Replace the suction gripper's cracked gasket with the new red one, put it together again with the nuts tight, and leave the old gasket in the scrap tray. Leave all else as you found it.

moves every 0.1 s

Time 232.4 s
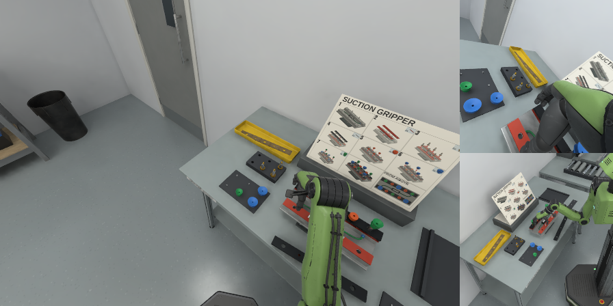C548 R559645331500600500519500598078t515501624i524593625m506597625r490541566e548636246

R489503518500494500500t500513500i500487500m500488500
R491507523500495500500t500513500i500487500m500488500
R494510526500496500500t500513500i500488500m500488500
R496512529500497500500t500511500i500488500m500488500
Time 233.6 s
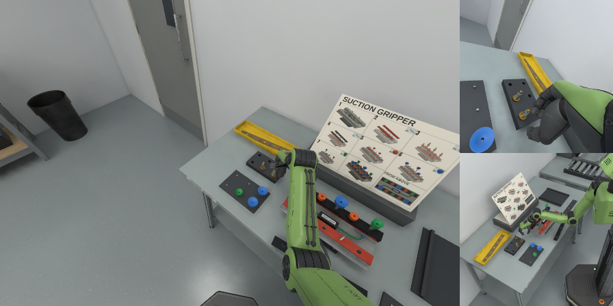C548 R553659367500600500505500600022t516528624i524565625m506566625r490540565e545626271

R497512526t500501500i500499500m500499500
R498513521t500505499i500497500m500499500r500500498
R498514517t500501500i500501500m500500501r500500501
R498517511t500505499i500499499m500497499r500500499
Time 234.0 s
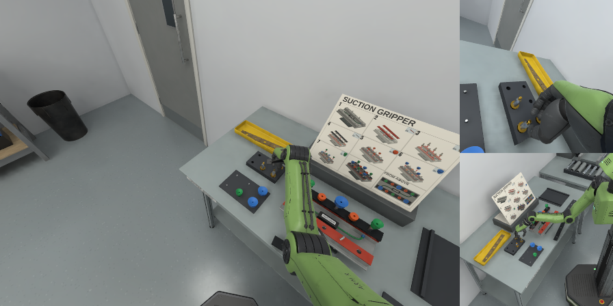C548 R552665376500600500504500600019t515531623i523564625m506566625r490540565e545622278

R499520506t500497501i500502500m500500501r500500502
R500520502i500501501r500500501
R500518501
R500515500
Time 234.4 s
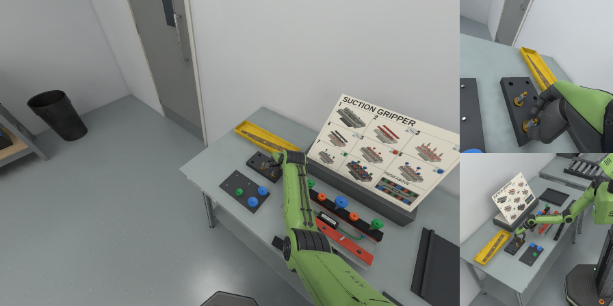C548 R552673377500600500504500600022t515529624i524566626m506566626r490540566e546620280

R500511500t500499500
R500506499
hold
hold
hold
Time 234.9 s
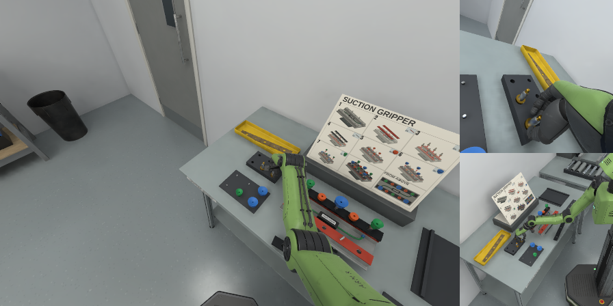C548 R552675376500600500504500600023t515528624i523566626m506566626r490540566e546621280

Rt500504500i500494499m500494499
Ri500494499
Rt500504500i500495500m500494500
R500500500t500504500i500496500m500495500
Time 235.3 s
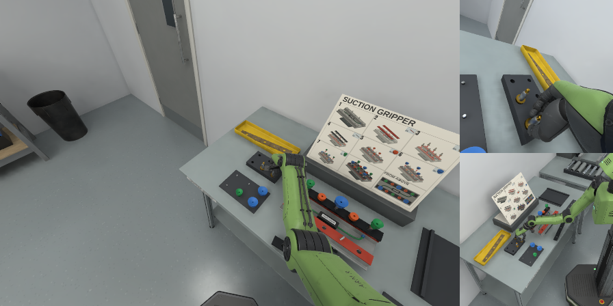C548 R552675376500600500504500600012t515532624i524560625m506559625r490540566e546621280

Rt500504500m500495500
Rt500504500i500495500m500495500
Rt500499500m500499500
Rt500501500i500499500m500499500
